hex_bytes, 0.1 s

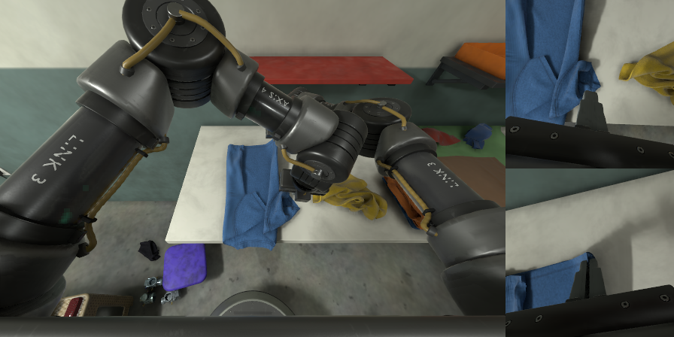R 106 527 646, -3 84 54, 100 1 4, 2. L 128 444 302, 5 93 37, 99 0 -14, 0. Base. Head 0 49. Camera 1392, 0 75 66, 100 0 0

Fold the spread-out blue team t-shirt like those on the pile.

800800800800800800FE57EA81987D7E47CE7FCDF6800800800800800
